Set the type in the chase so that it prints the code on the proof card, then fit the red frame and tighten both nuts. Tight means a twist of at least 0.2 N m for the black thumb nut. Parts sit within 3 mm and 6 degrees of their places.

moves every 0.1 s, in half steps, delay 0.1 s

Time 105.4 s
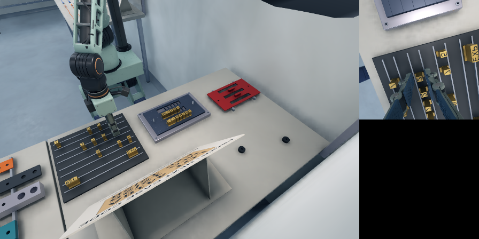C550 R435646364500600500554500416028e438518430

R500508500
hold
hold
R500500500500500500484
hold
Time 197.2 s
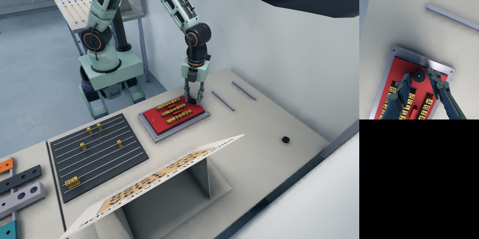C550 R514642403500600500593500463039e457523448

R500500500500390500500
R500500500500390500500
R500500500500390500500
R500500500500390500500
R500500500500392500500
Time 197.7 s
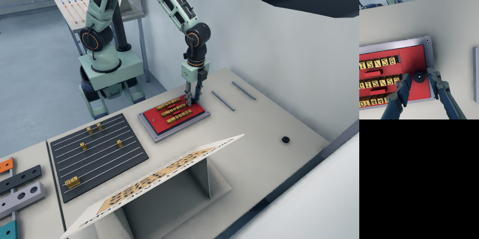C550 R514642403500600500571500570039e453522441

R500500500500390500500
R500498500498388500500
R500498500498390500500
R500500502500390500500e493502484
R500502500500390502500
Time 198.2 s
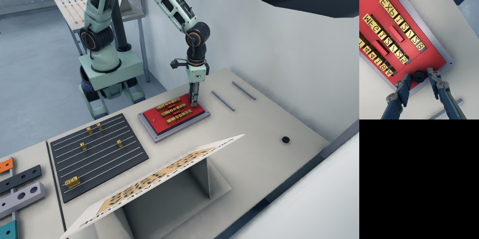C550 R514642403500600499476501597039e449522435

R500502500500390500500
R500500500500390500500
R500500500500392500500
R502500500500390500500
R500500500500396500500
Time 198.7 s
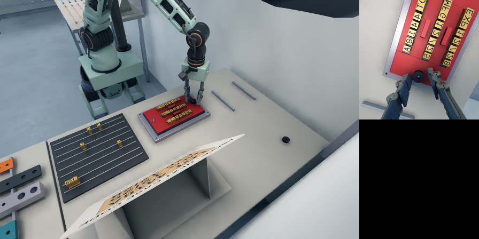C550 R514642403500600500404500529039e447522429

R500500500500436500500
R500500500500478500500
hold
R500500500500500500461
hold
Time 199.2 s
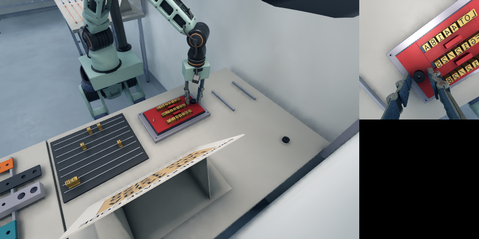C550 R514642403500600500402500479039e445523426

hold
hold
hold
hold
R500500500500508500500
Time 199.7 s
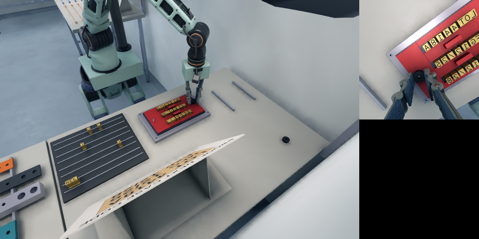C550 R514642403500600500402500479024e445523426

R500500500500546500500
R500500500500588500500
R500500500500606500500
R500500500500610500500
R498500500500610500500
